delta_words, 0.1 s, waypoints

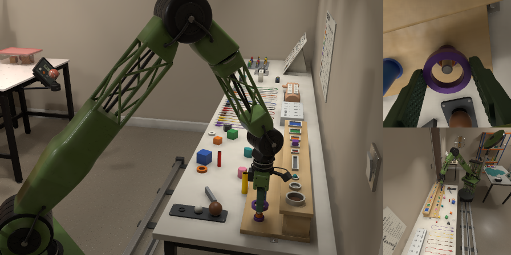R 224 753 1140, 0 100 0, -23 0 -97, 54. Base. Camera 826, 0 38 92, 100 0 0

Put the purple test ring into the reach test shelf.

R down 25 tipaway 0 close 10 B500500500
